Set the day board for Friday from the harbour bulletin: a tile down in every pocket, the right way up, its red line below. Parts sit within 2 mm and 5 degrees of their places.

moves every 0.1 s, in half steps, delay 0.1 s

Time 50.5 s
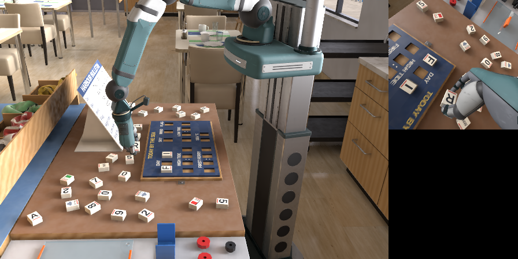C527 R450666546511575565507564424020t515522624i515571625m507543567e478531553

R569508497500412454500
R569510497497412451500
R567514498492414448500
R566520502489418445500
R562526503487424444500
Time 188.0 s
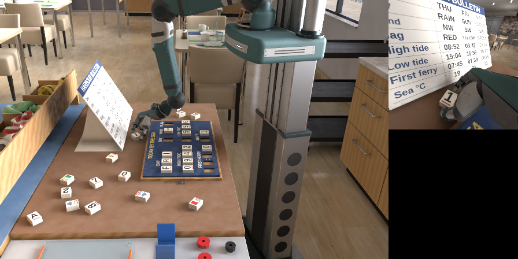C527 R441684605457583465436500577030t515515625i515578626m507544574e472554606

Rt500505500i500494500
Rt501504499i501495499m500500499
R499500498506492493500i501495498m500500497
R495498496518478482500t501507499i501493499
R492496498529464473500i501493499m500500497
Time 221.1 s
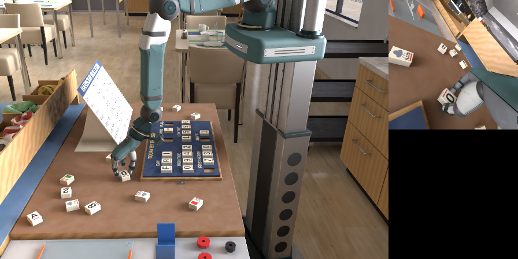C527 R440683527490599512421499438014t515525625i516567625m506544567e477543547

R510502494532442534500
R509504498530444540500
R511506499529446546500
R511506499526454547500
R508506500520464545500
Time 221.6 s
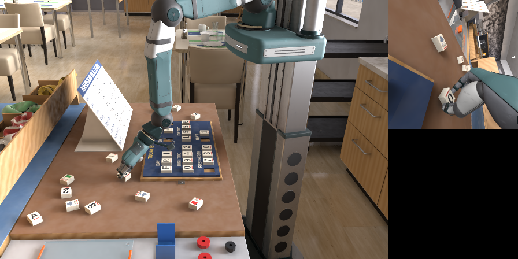C527 R441683526447582523460500408014t515525625i516567625m506544567e480550544

R504496501514476533500
R502480501506488516500
R515460500
R539444503499498496500
R571440508500496492500
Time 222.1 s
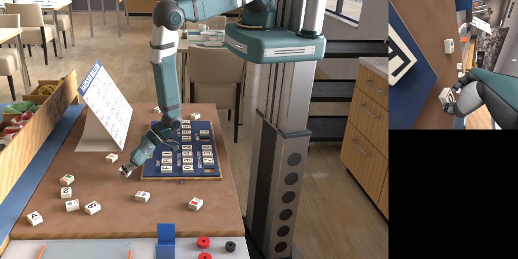C527 R444675527434572520471500404015t515525625i516567625m506544567e481546542

R601448512501494488500
R618464517502492486500
R626476519502490484500
R626486517504488485500
R625494515504486485500
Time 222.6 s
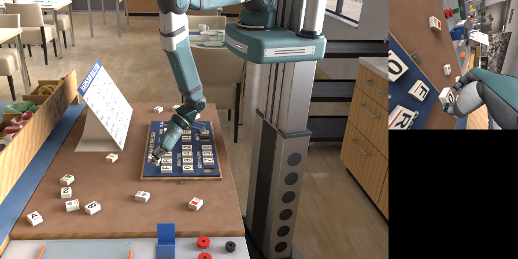C527 R474666530441579516480505402015t515525625i516567625m506544567e486537533

R625502515504484485500
R627508515504482485500
R625516515506478485500
R622526516508474486500
R604534515505478489500
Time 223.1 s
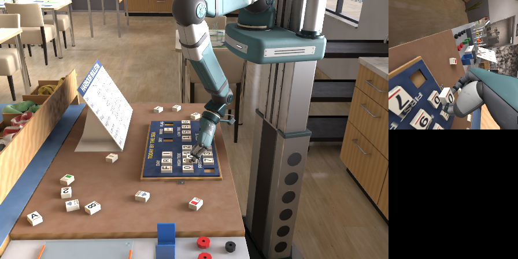C527 R507670534449586511499512401015t515525625i516567625m506544567e500544519

R572542510504484493500
R540536505502490494500
R518518503
R506504500
hold
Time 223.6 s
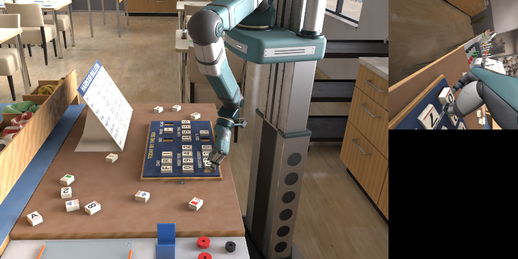C527 R517676535452587508507513401015t515525625i516567625m506544567e508553515

hold
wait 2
R498504499501500498500t500506498
R499510498501502498500
R499512498t500506499i500495499m500500499
R499510498
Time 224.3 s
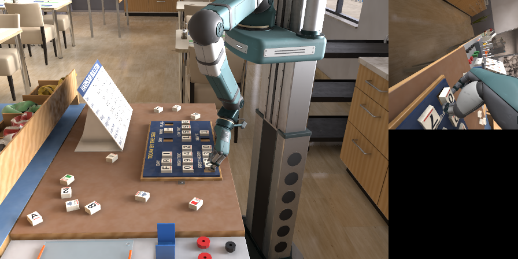C527 R517677535453588509507514401014t515526624i516567625m506544567e508553515

R495506495
R492504491498500501500
R492506498489500509500
R496508505479500515500
R500510506479500515500
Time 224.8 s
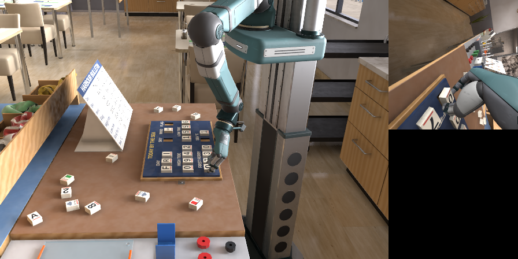C527 R516679534450586505506509401015t515525625i515566625m506544566e508560516

R501508504484498512500
R501506502
hold
hold
R498502499t501504499i501496499
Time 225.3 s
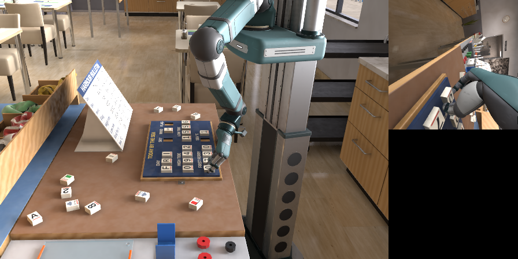C527 R516680535444583497506500400014t515526624i515567625m506544566e509566518

R498500499t500501500i500499500
R500498500t500499500i500501500
R500494500t500497500i500503500
R500482500t500495500i500505500
R494468498498502499500t500494500i500506500m500500502
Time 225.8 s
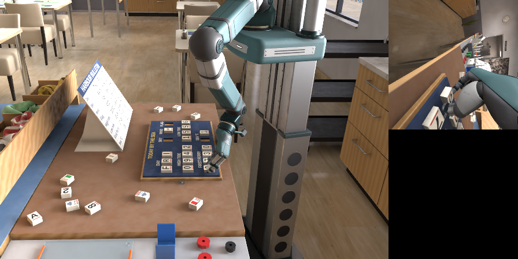C527 R516679534444583497506500400017t515524624i515569625m506544566e509564517

R468454489497514495500t500496500m500500506
R435444481496528491500m500500506
R402446472496538486500m500500505
R381454466494542484500m500500503
R371460463492542483500
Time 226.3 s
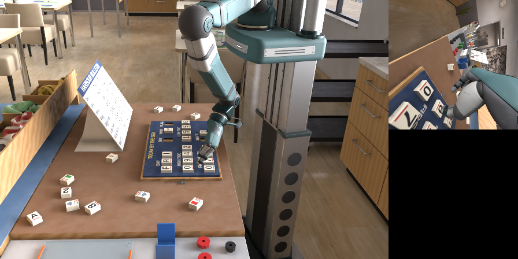C527 R504668531449586504489498401025t515519624i515575625m506543572e499548520

R371464463492540483500
R369470463490538483500
R367472462490536483500
R369474463490534485500
R369476463490532485500
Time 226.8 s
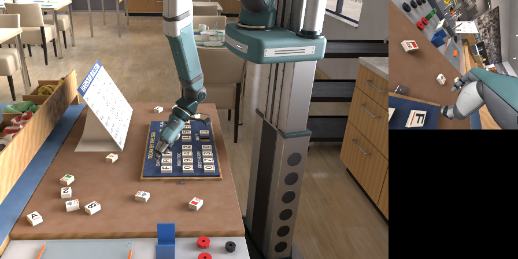C527 R468659520468594513451495413025t515519624i515575625m506543574e487521535

R368478467490532485500
R368478469490530485500
R368480467489528487500
R369482465489528487500
R369484465489528487500
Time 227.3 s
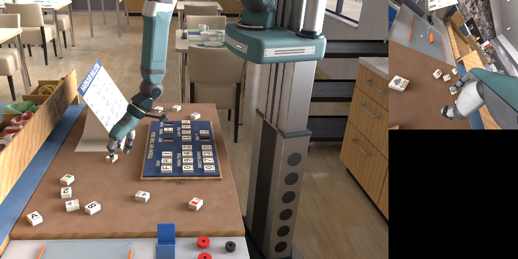C527 R434654511484598510429496430025t515519624i515575625m506543574e482520543

R371486465489528487500
R378486468489526488500
R389486473490522491500
R414490480493516494500
R444494484495512496500
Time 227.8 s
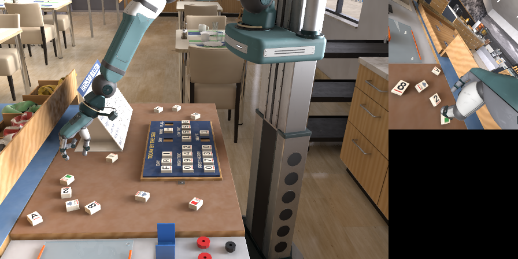C527 R403650503497600504414500448025t515519624i515575625m506543574e478533546

R473496492496506499500
hold
hold
R500502500
hold
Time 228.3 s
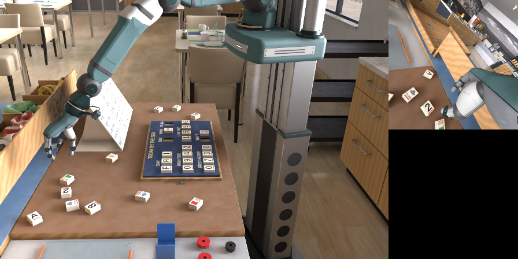C527 R398650501499600502412500452025t515519624i515575625m506543574e478536546

hold
hold
R502508501e500508500
R500522500e500522500
R500540500e500540500
R500550500e500550500
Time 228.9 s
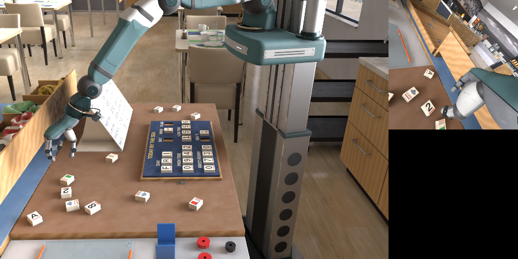C527 R397653501499600502412500452025t515519624i515575625m506543574e478541546

R499560502e500558500
R499556502e500558500
R500550500e500550500
R500544500e500546500
R500544500e500544500
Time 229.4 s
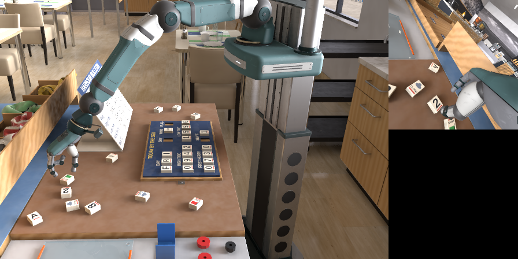C527 R397667501499600502412500452025t515519624i515575625m506543574e478555546

R500540500e500540500
R500530500e502532501
R500514500e501516502
hold
hold
